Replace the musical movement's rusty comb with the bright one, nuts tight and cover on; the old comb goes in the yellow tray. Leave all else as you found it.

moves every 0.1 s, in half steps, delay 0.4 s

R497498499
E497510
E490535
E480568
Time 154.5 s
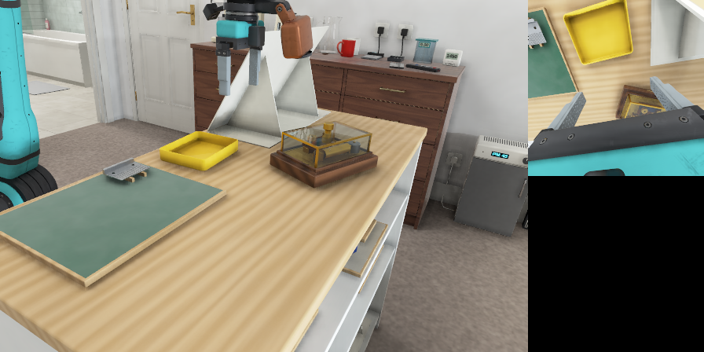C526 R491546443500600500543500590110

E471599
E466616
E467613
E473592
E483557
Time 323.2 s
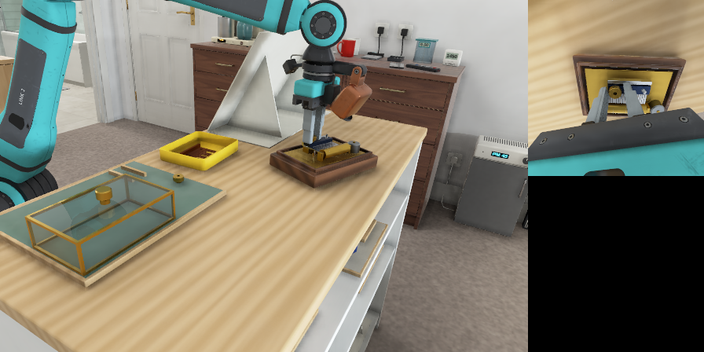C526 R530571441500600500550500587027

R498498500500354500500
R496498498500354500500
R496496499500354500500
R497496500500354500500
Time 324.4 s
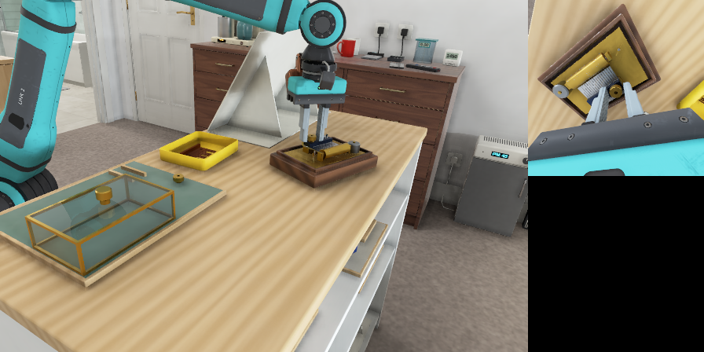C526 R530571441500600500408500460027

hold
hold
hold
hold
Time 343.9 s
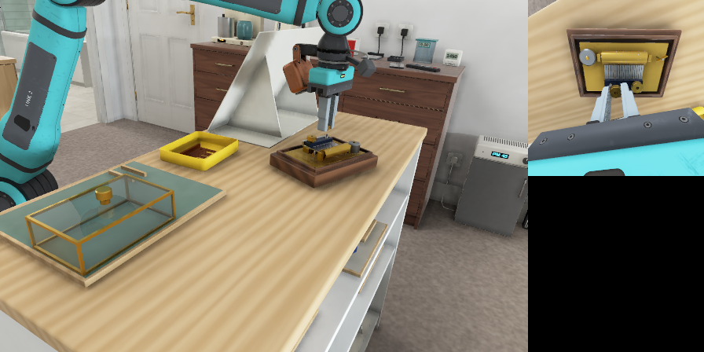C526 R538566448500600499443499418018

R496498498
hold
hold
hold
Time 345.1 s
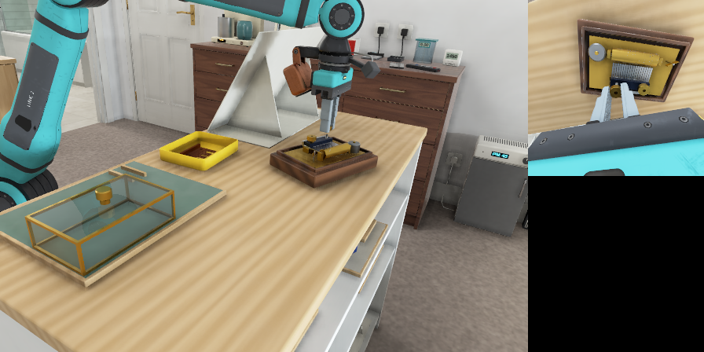C526 R539567449500600500449500414018

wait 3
R499500498
R499504498
R499508498
R497510499
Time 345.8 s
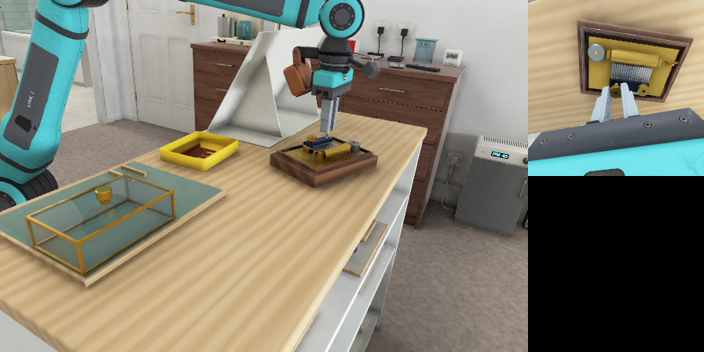C526 R539568449500600500449500414018

R497510499
R497510499
R497508499
hold
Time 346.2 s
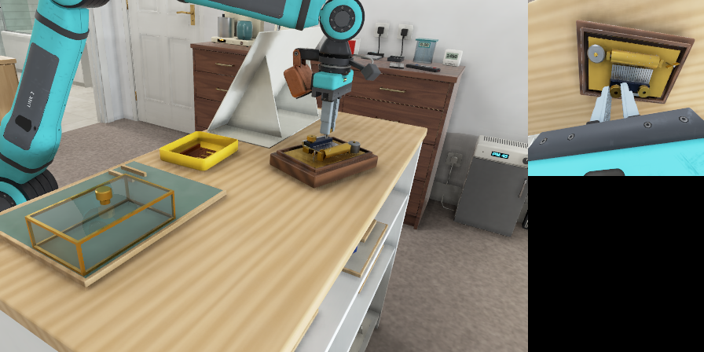C526 R539569449500600500449500414018

hold
R497502502500526500500
R497502502500558500500
R498502501500596500500
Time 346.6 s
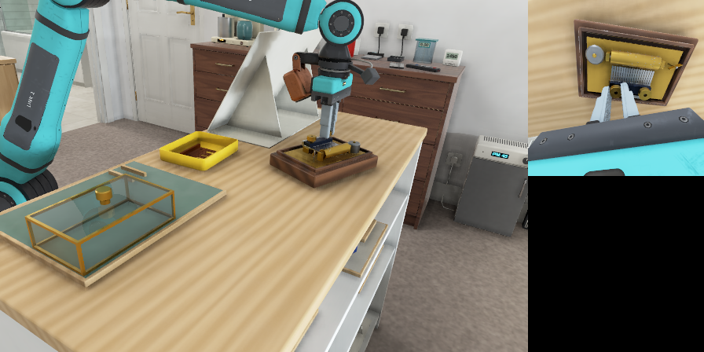C526 R539570449500600500449500414018

R498502501500622500500
R497502500500638500500
R498502499501644498500
R500502500501646498500
R498502500500648500500
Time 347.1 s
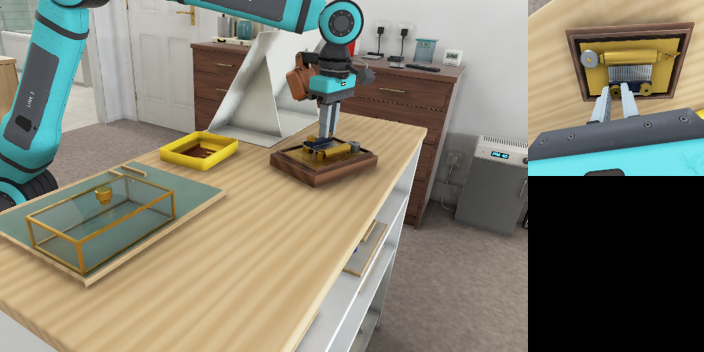C526 R539570449500600500429500429018

R498502500500648500500
R498502500500648498500
R498502501499648498500
R498500501502648499500
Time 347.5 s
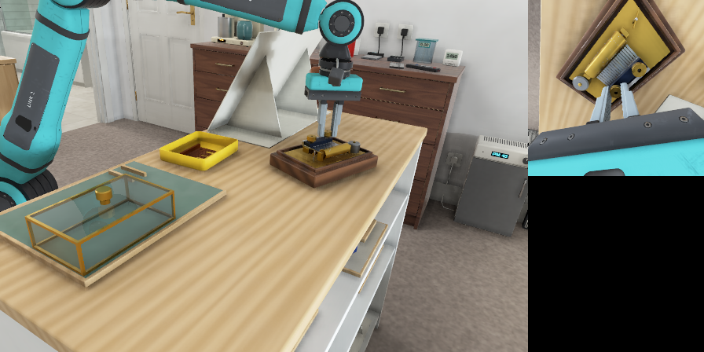C526 R540570449500600500400500500018

R497500500501648499500
R497500501501648498500
R497500501500648500500
R496500500500648500500
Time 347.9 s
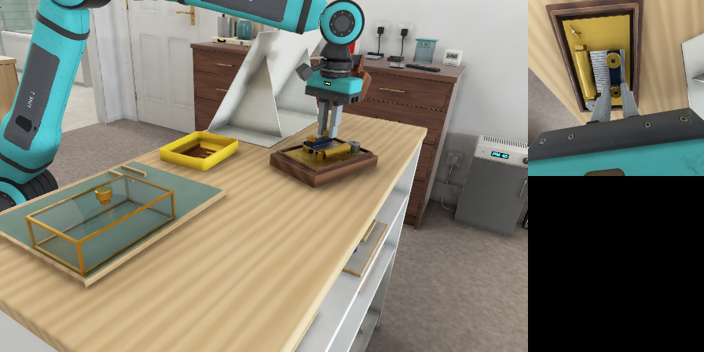C526 R540571449500600500433500575018

R498500500500646500500
R497500499500646500500
R497500499500648500500
R497500500500648500500
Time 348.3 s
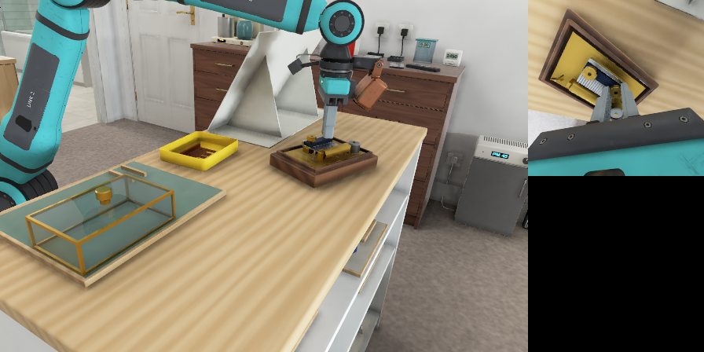C526 R540571449500600500511500599018

R497500500500648500500
R498500499500648500500
R498500500500648500500
R498500500500648500500
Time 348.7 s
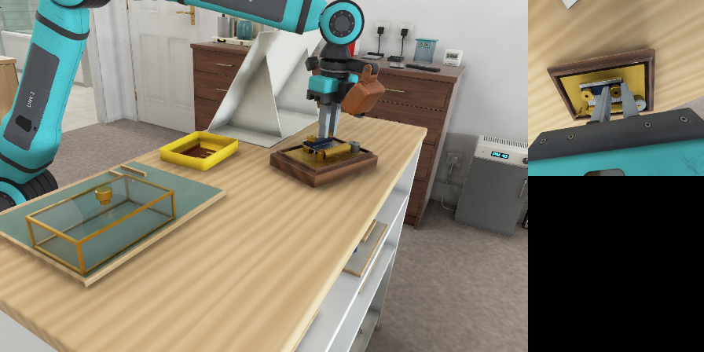C526 R540571449500600500580500559018

R498500498500648500500
R497500499500644500500
R497498500500628500500
R499498499500606500500
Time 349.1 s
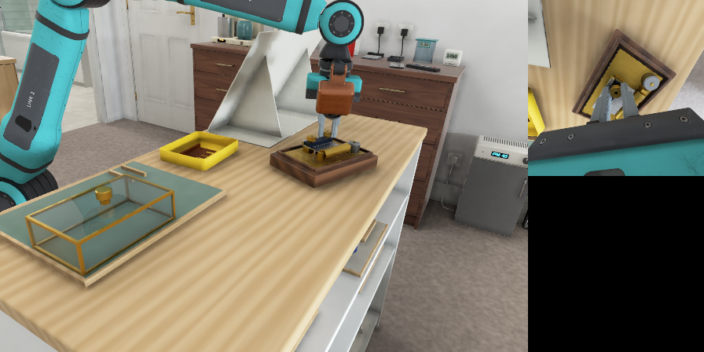C526 R540571449500600500598500480018

R498498499500568500500
R498498499500536500500
hold
hold
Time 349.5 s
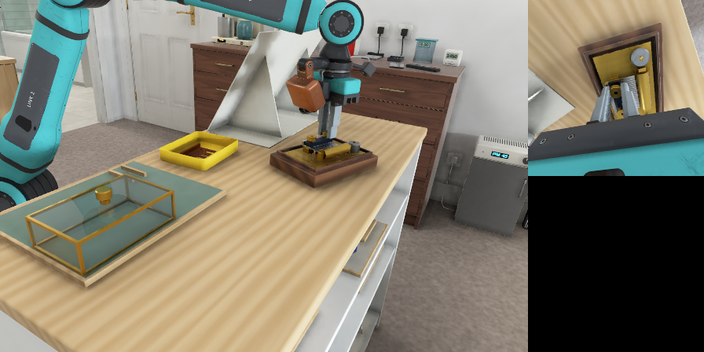C526 R539571449500600500553500415018

hold
hold
R498498499500500500515
R498498499500500500509
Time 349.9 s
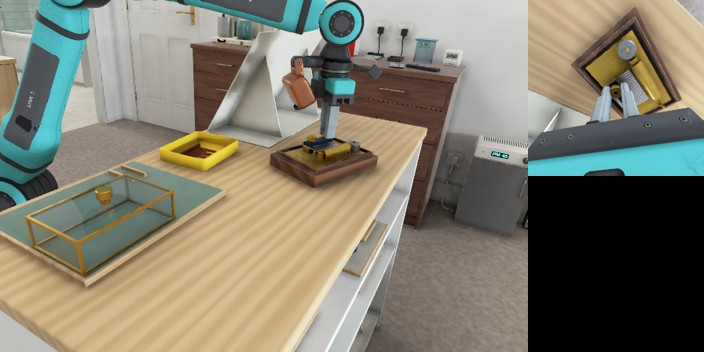C526 R539571449500600500526500403018

hold
hold
R496496499501486498500
R496498499501460498500
R496498499500424500500
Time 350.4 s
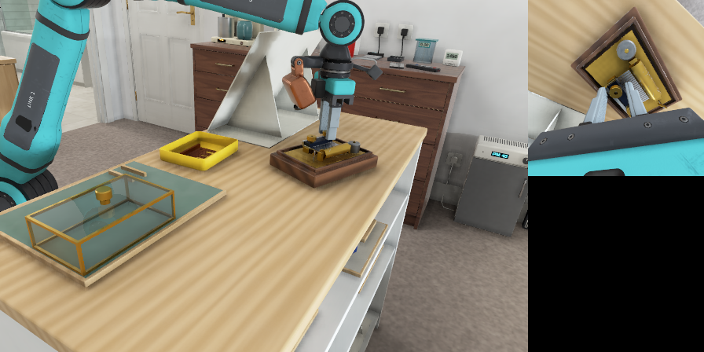C526 R539571449500600500526500403027

R498498499500392500500
R498498499500370500500
R497496501500358500500
R497496500500354500500
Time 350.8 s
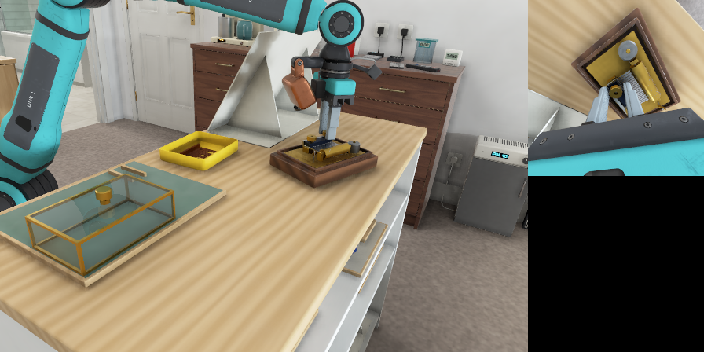C526 R539571449500600500532500405027

R498496501500354500500
R497498499500354500500
R498498498500354500500
R496496500500354498500
